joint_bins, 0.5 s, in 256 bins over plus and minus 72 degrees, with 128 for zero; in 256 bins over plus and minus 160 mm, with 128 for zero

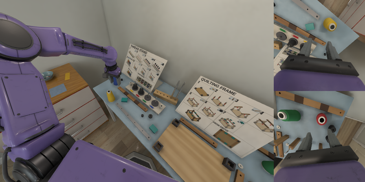R joints 144 115 69 72 19 130 -89, 263 -763 957, 15 -1 -99, -2 -100 1, 53. L joints 149 25 8 97 -13 -66 24, 520 320 982, 0 0 -100, 9 100 0, 50. Torso joints 731. Base. Camera 123 24 1443, 61 21 -76, 32 -95 0

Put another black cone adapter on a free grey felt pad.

140 120 108 89 149 94 144 145 128 128 128 128 128 128 128 136 128 128 128 128
